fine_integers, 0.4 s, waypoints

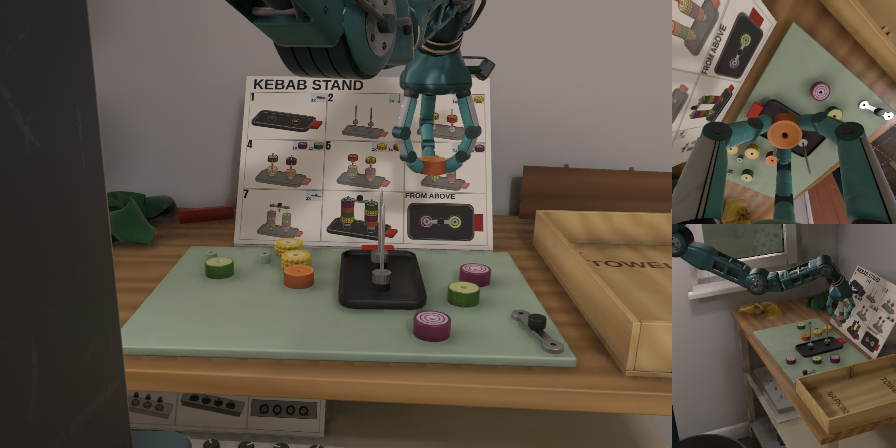R 635 -276 168, 0 -1 -100, -100 -6 0, 34, tips 0 -25 152, 23 13 152, -21 12 152. Camera -232 -166 331, 96 3 -28, 3 -100 0
63492,-27558,16791,22835,-21541,135,3429,0,-2492,15193,2307,1332,15177,-2146,1239,15201

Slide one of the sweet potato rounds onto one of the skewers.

61104,-20672,16718,27115,-15873,-28,1988,0,-1321,14707,807,332,14477,-661,348,14505
